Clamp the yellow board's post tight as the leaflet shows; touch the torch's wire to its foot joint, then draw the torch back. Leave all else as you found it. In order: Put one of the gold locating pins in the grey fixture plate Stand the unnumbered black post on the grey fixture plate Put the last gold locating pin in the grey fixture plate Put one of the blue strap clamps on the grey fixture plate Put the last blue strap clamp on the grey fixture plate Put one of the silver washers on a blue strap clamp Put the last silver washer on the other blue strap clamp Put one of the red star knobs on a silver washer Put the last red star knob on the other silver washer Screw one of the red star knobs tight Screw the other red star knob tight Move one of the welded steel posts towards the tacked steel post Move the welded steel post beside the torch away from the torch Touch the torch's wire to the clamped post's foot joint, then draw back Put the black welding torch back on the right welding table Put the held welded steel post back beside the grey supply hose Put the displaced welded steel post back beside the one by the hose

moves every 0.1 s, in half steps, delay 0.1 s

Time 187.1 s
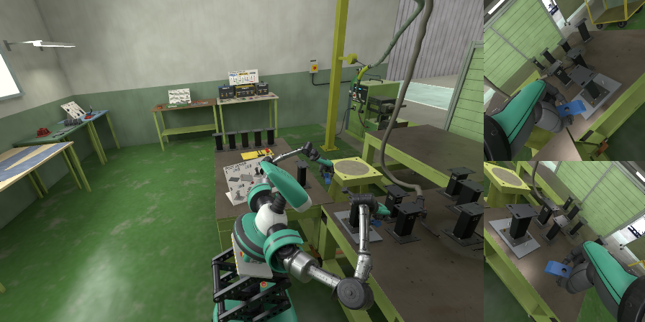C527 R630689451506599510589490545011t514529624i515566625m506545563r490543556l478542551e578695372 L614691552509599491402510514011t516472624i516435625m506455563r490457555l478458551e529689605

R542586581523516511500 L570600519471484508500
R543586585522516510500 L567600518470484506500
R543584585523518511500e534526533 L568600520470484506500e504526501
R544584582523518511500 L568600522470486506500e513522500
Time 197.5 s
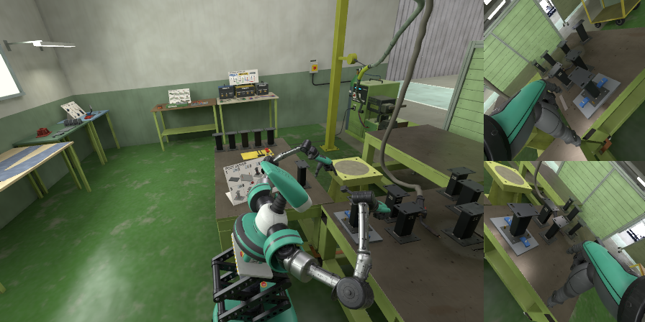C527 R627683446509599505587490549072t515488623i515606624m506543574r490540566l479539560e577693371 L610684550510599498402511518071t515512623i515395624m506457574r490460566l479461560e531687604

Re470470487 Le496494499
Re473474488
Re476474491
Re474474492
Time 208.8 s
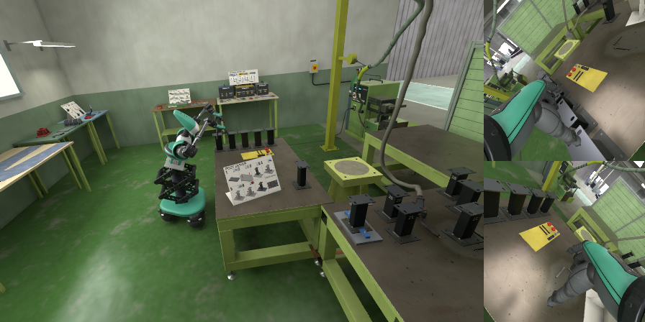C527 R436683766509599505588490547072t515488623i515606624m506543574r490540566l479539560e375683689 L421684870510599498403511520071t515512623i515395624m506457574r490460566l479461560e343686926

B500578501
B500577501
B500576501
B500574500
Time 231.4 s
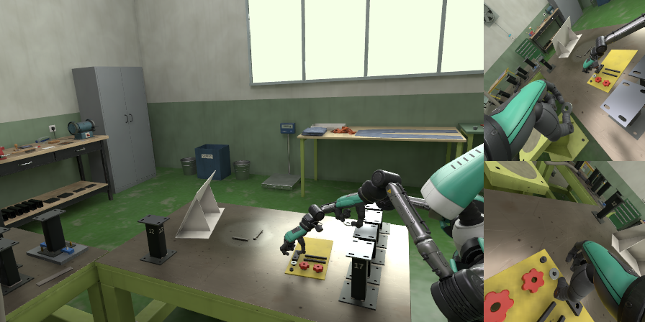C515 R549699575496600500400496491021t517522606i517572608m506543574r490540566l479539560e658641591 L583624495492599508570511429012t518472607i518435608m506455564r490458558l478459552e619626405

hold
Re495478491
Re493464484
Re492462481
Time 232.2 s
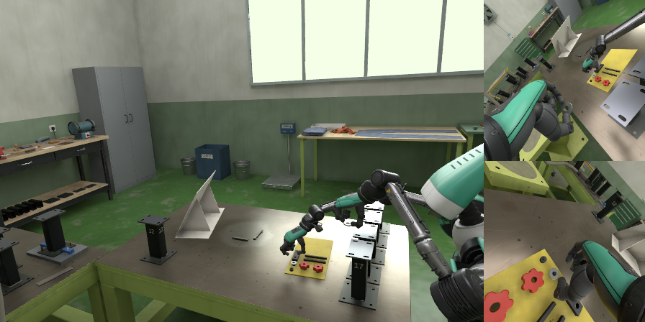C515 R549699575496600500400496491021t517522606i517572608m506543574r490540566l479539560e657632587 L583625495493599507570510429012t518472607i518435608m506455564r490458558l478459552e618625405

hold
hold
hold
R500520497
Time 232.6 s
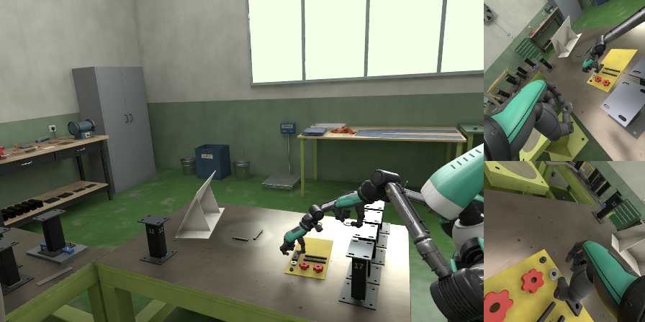C515 R549698575496600500400496491021t517522606i517572608m506543574r490540566l479539560e656629584 L583624495493599507570510429012t518472607i518435608m506455564r490458558l478459552e618625405

R498536496e495526503
R501542496e495530506
R501530498e498520506
R503524500e499516504 L503498500
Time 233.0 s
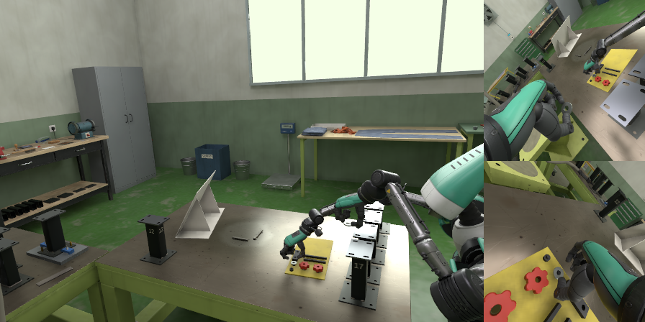C515 R549705575497600500400497491021t517522606i517572608m506543574r490540566l479539560e655634585 L583625495493599507570510429012t518472607i518435608m506455564r490458558l478459552e619625405

R503524500e499518504
R500512500e499512504
hold
hold
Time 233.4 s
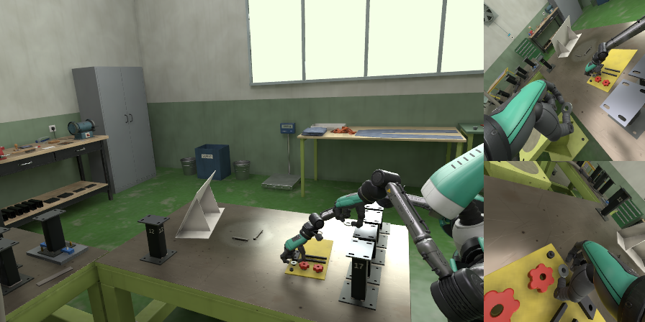C515 R549709575496600500400496491021t517522606i517572608m506543574r490540566l479539560e655636586 L583625495493599507570510429012t518472607i518435608m506455564r490458558l478459552e618626405

hold
hold
R502500501
R500502503
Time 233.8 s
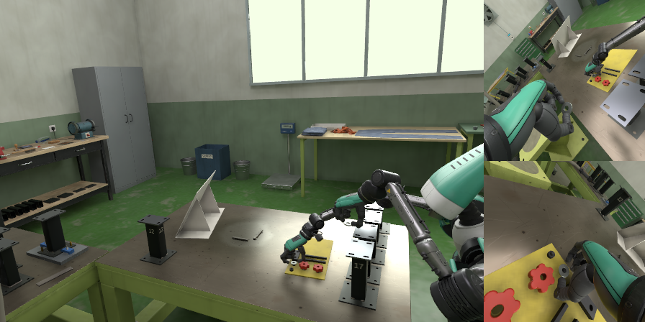C515 R549708575496600500400496491021t517522606i517572608m506543574r490540566l479539560e655636586 L583624495493599507570510429012t518472607i518435608m506455564r490458558l478459552e618625405

hold
hold
hold
Rt500505500i500495500
R500498500
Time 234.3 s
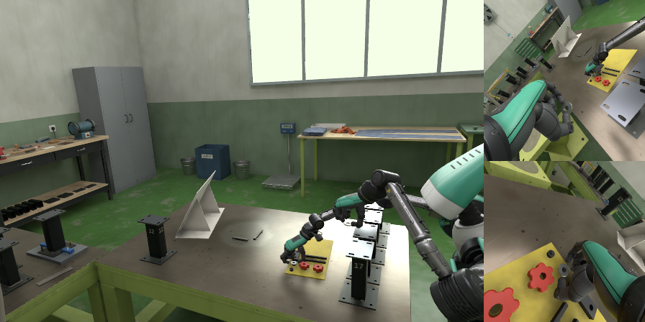C515 R549709575496600500400496491021t517522606i517572608m506543574r490540566l479539560e655636586 L583625495493599507570510429012t518472607i518435608m506455564r490458558l478459552e618625405

Ri500495500
Ri500495500
Rt500501500i500495500
Rt501502500i501495500
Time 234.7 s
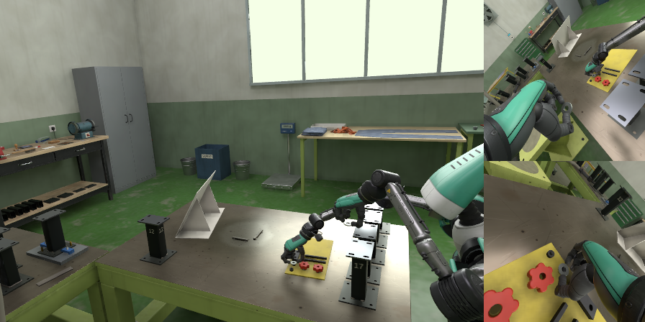C515 R549709575496600500400496491013t517527606i517566608m506543574r490540566l479539560e655636586 L583625495493599507570510429012t518472607i518435608m506455564r490458558l478459552e618625405

Rt500499500i500499499
Rt500502499i500497498m500500498r500500498l500500498
Rm500500497r500500497
Rt500504499i500496499m500500497l501500497
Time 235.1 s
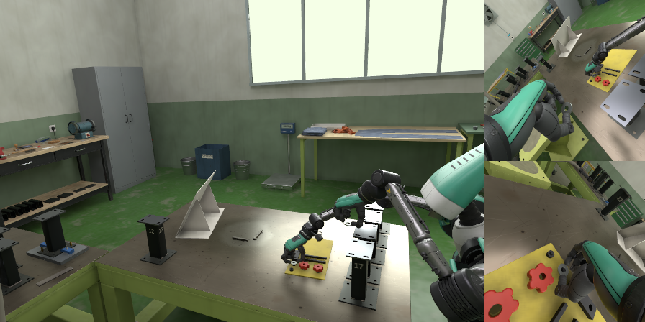C515 R549709575496600500400496491012t517526606i518564607m506543573r490540565l479539559e655636586 L583625495493599507570510429012t518472607i518435608m506455564r490458558l478459552e618625405

Rm500500497r500500497
Ri501495499m500500497r500500497l501501497
R500494500m500500497e503504505
R503480500m500500497r500500497l500500498e504500511
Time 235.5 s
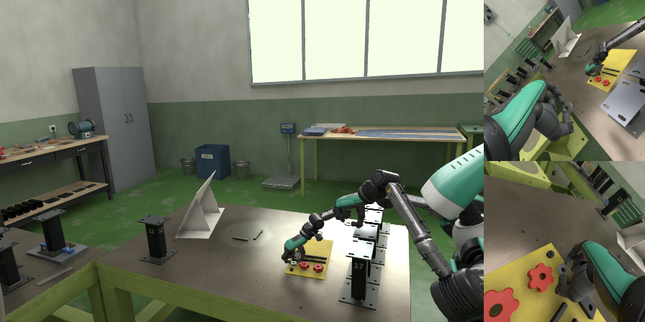C515 R549708575496600500400496491012t517527607i517565608m506544570r490540562l479539556e655636586 L583624495493599507570510429012t518472607i518435608m506455564r490458558l478459552e618625405

R503456503m500500497l500500498e510492516
R505430504e513484519
R515418513494500511500m500501498r500501499l500501499e539476547
R537422521483498530500e578468588
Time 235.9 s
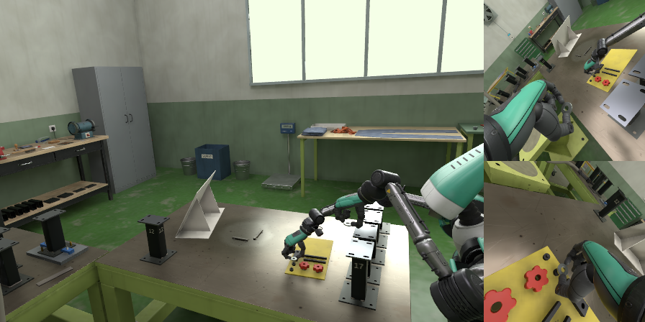C515 R550701575496600500400496491012t517527607i518565608m506544566r490540559l479540553e657635589 L583625495493599507570510429012t518472607i518435608m506455564r490458558l478459552e618625405

R560430531473496545500
R576438534469492550500m500500499r499501499l500501499
R584436533471490541500
R591430534476486526500
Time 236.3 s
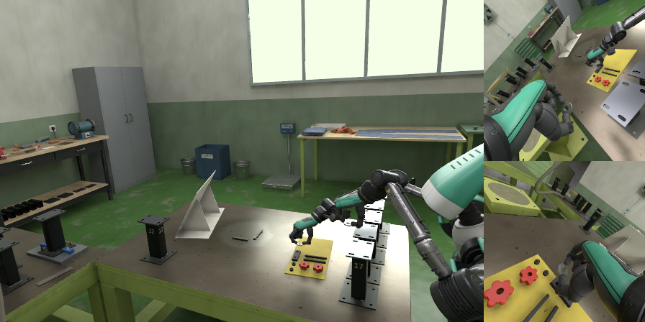C515 R561685581467593483407466491012t517528607i518565608m506544565r490541558l478541553e682631612 L583624495493599507570510429012t518472607i518435608m506455564r490458558l478459552e618626405

R594422534480482515500
R596422535482478509500
R595420532482478509500
R595420532482478509500e587530520
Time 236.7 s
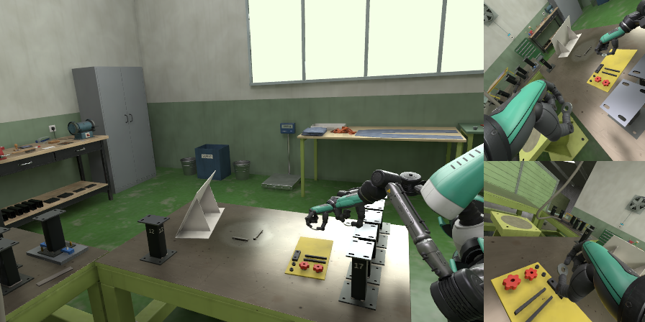C515 R576671586460586469412455487012t517528607i518565608m506544564r490541558l478541552e699639620 L583624495493599507570510429012t518472607i518435608m506455564r490458558l478459552e618626405

R597418531482478509500e581518512
R596418528481476508500e573512506
R595416516491490498500 Lt499498499i501506497
R591412503514512480500
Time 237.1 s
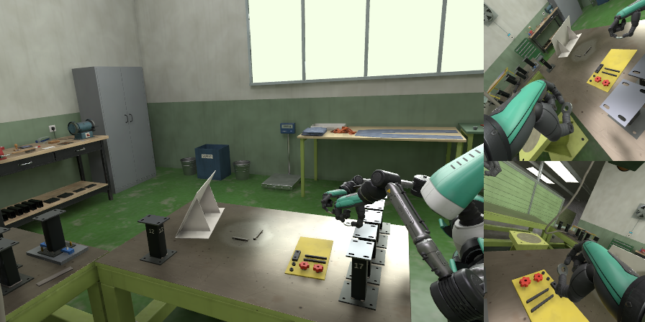C515 R596655592460579454417447481012t517528607i518565608m506544564r490541558l478541552e716643624 L583625495493599507570510429012t518472607i518435608m506455564r490458558l478459552e618625405

R586412490531532466500
R578412487537540461500
R574420486536542460500
R567424485535540461500
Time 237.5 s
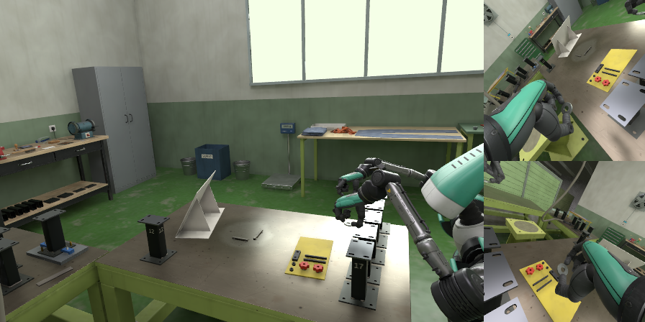C515 R613638592469591472407465488012t517528607i518565608m506544564r490541558l478541552e726636622 L583624495493599507570510429012t517473607i518436608m506455564r490458558l478459552e619625405

R557436485531534469500e464452491
R544450487525526476500e461462491
R528470492514516483500e467476493
R513484497
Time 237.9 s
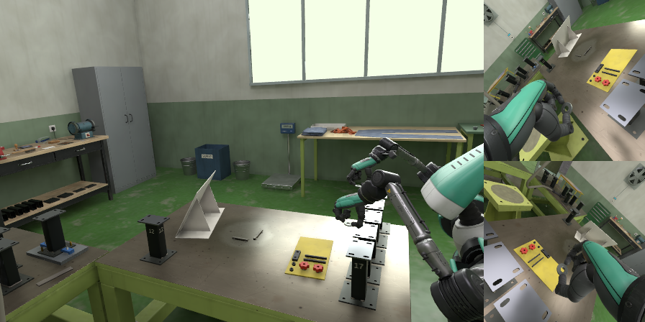C515 R626625590487599499401487508012t517528607i518564608m506544564r490541558l478541552e720626620 L583625495493599507570510429012t517473607i518436608m506455564r490458558l478459552e618625405

R504496498
R501500498501500498500t500501498i500497498m500500501r500501500
Rm500500502r500500501l501499501
Rm500500503r500500502l501499502
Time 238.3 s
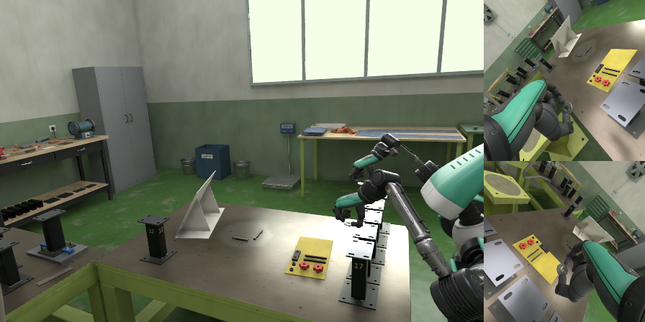C515 R627624590489599501401489509012t517528607i518565608m506544564r490542558l478541552e719626620 L583624495493599507570510429012t517473607i518436608m506455564r490458558l478459552e618625405

Rt500501499
hold
R500498500 B500499500
B499495500
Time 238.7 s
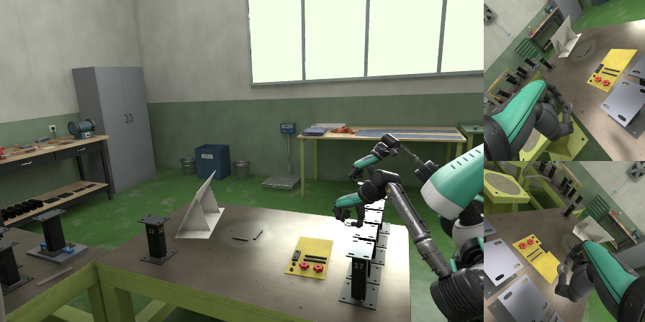C515 R627624590490599501401489509012t517527606i517565608m506544567r490542560l479540554e719625620 L583625495493599507570510429012t517473607i518436608m506455564r490458558l478459552e618625405

B498488500
B497481500
B496474500
B495468500
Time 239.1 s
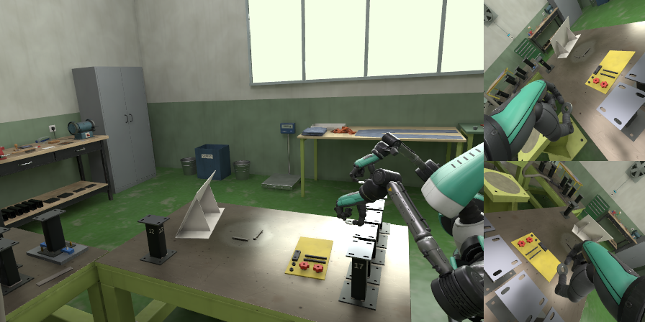C515 R630623594490599501401490509012t517527606i517565608m506544567r490542560l479540554e721625624 L586625499493599507570510429012t517473607i518436608m506455564r490458558l478459552e621626408

B494462501
B493457501
B492451500
B491446500
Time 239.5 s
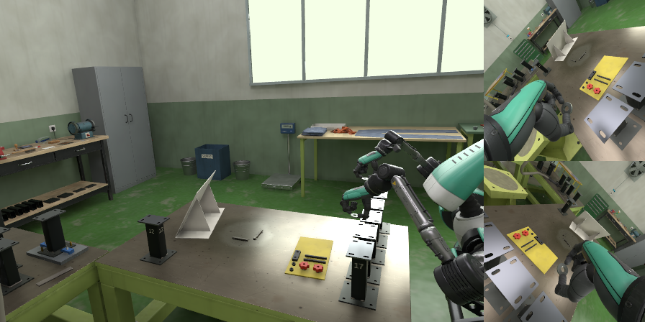C515 R640623609490599501401490509012t517527606i517565608m506544567r490542560l479540554e732625640 L597625514493599507570510429012t517473607i518436608m506455564r490458558l478459552e632626425

B491442500
Lt499497498i501505498 B490439501
B490435500
B489433501
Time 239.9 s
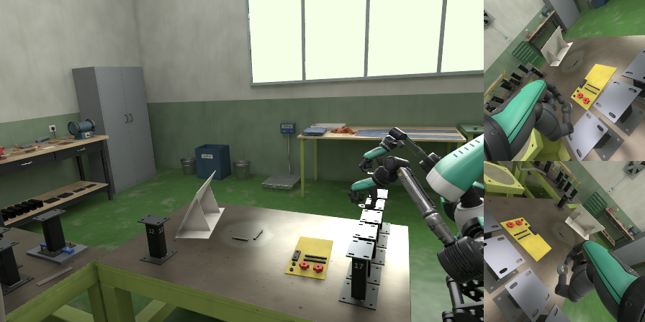C515 R654624630490599501401490509012t517527606i517565608m506544567r490542560l479540554e746625660 L610625535493599507570510429012t517472607i518436608m506455564r490458558l478459552e646626445

B489431500
B488430500
B489429500
B489429501
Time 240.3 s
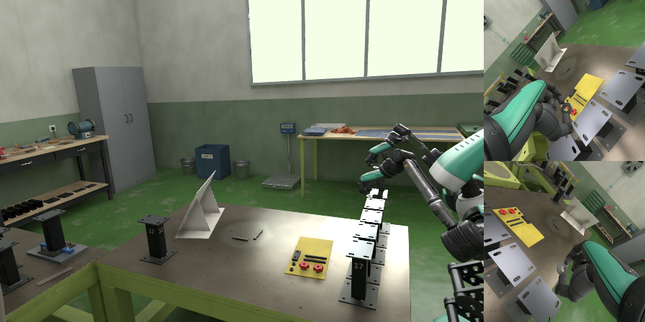C515 R668624650490599501401490509012t517527606i517565608m506544567r490542560l479540554e758625678 L625625555493599507570510429012t517472607i518436608m506455564r490458558l478459552e658625462

B489430501
B488432500
B489434500
B490436500
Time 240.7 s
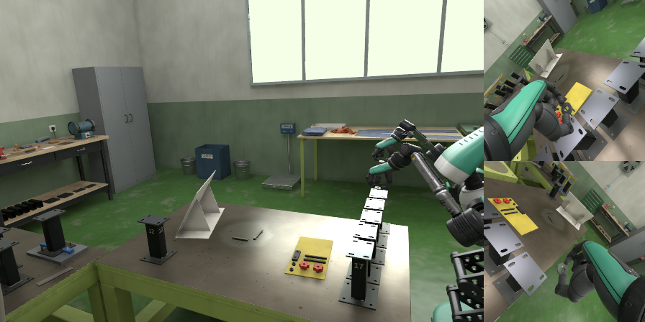C515 R684622671489599502401489508012t517527606i517565608m506544567r490542560l479540554e774626701 L641624576493599508570511430012t517472607i518436608m506455564r490458558l478459552e674625486

B492439500
B491445501
B491451501
B492455501
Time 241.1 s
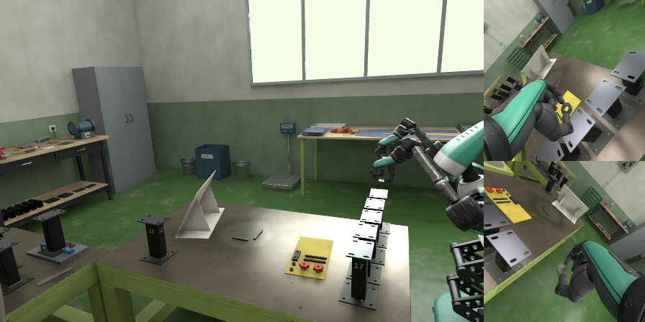C515 R699623694489599501401489508012t517527606i517565608m506544567r490542560l479540554e790625725 L655624599493599508570510430012t517472607i518436608m506455564r490458558l478459552e691626510

B494459501
B495463502
B495471500
B496478499
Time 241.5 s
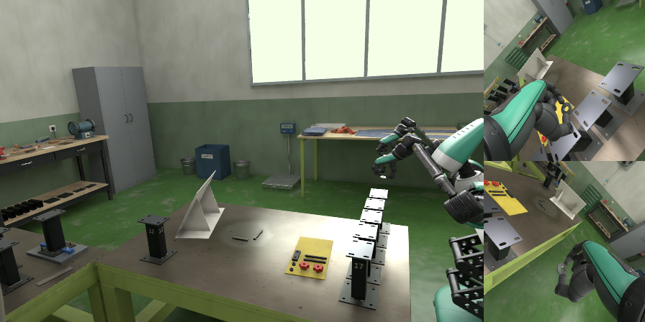C515 R705624707490599501401490508012t517527606i517565608m506544567r490542560l479540554e797626736 L662625612493600507570510430012t517472607i518436608m506455564r490458558l478459552e698626519

B497485499
B499492499
B500497501
B500497505
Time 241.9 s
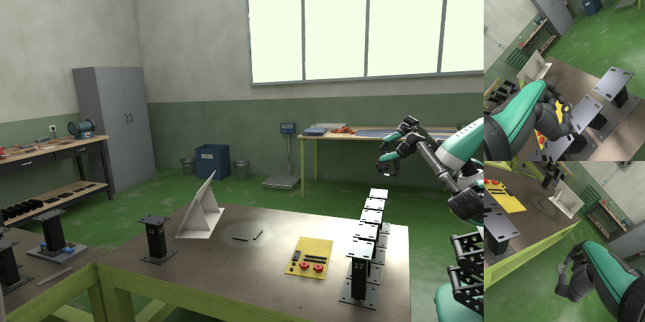C515 R710623711489599501401489508012t517527606i517565608m506544567r490542560l479540554e801625742 L667624616492599507571510430012t517472607i518436608m506455564r490458558l478459552e703625525

B500493512
B500486520
B501480528
B501473536
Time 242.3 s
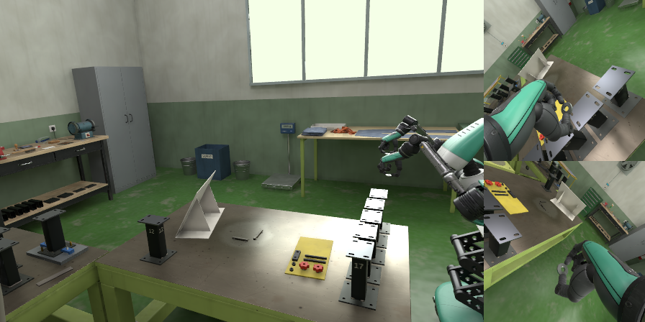C515 R706623710489599501401489503012t517527606i517565608m506544567r490542560l479540554e796625746 L668624613492599507574510433012t517472607i518436608m506455564r490458558l478459552e708625525

B502468543
B501463549
B502459556
B502455561
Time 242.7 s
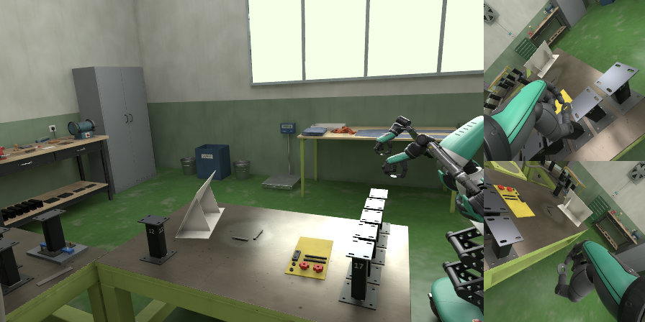C515 R699623709490599499401490490012t517527606i517565608m506544567r490542560l479540554e783625756 L674624608492599506582510444012t517472607i518436608m506455564r490458558l478459552e725625526

B503451567
B503447571
B504444576
B504440580
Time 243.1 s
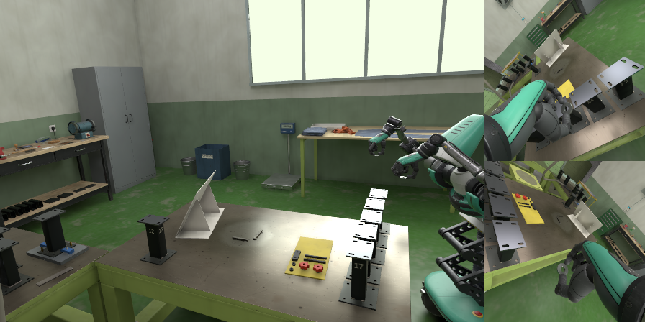C515 R689623707490599497404489473012t517527606i517565608m506544567r490542560l479540554e767625765 L682624603491599504590510458012t517472607i518436608m506455564r490458558l478459552e743626529

B504436584
B505436587
B506436589
B507436591
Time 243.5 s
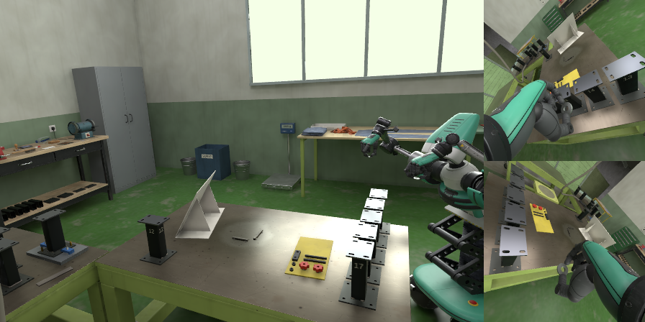C515 R675624698491600495415490449012t517527606i517565608m506544567r490542560l479540554e732625777 L695626595490600502598510484012t517472607i518436608m506455564r490458558l478459552e778626544

B506433591
B505432591
B505433591
Rt499501500m500499501r500500501l500500501 B506433592
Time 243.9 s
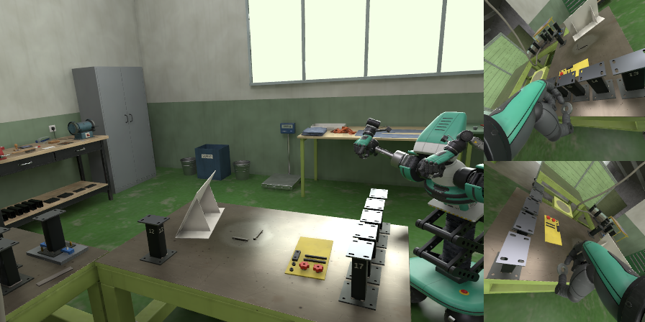C515 R665623690493599492430489429012t517527606i517565608m506544567r490542560l479540554e700625780 L711624596490599499599510509012t517472607i518436608m506455564r490458558l478459552e803625565

B506434590
B505436588
B504438584
B504440581
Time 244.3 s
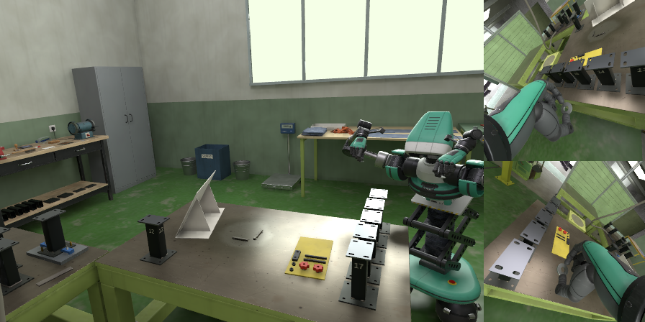C515 R658623679494599491447489416012t517527607i518565608m506543568r490542561l478540555e677625775 L723624597490599497595510530012t517472607i518436608m506455564r490458558l478459552e817626584

Lt500496497 B504442578
B504446574
B504449569
B503454563
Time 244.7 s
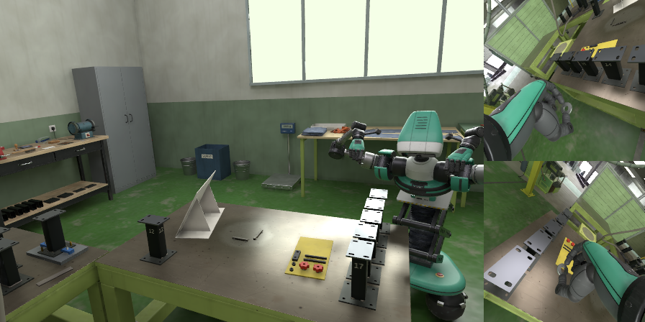C515 R653624666497599490469490406012t517527607i518565608m506543568r490542561l478540555e645625762 L736624602491599495585510552012t517472607i518435608m506455564r490458558l478459552e832626615

B502458558
B501462551
B501466545
B501471538
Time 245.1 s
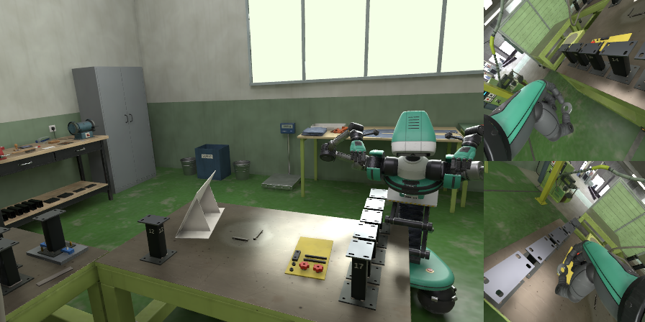C515 R652623658498599490483490402012t517527607i518565608m506543568r490542561l478540555e630625751 L743624606492599493576510564012t517472607i518435608m506455564r490458558l478459552e836626633

B501477532
B501482524
B500488517
B500493509
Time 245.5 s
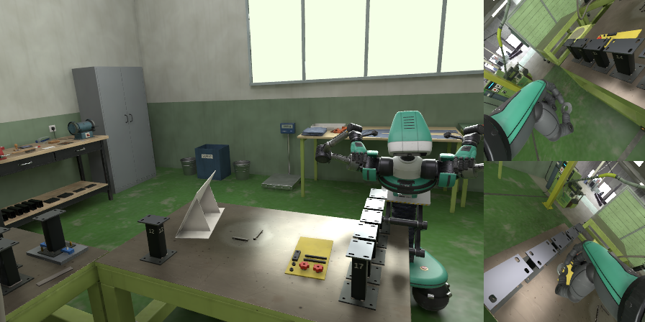C515 R652624653499599490490490401012t517527607i518565608m506543568r490542561l478540555e624625746 L746625608493599493572510569012t517472607i518435608m506455564r490458558l478459552e837626641

hold
B500496500
B500491500
B500484500
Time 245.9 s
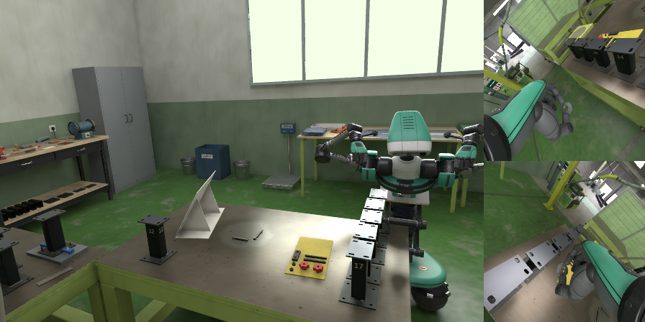C515 R652623653499599490491490401012t517527607i518565608m506543568r490542561l478540555e622625745 L746625609492599493571510570012t517472607i518435608m506455564r490458558l478459552e837625644

B500479500
B500474500
B500469500
B500463500
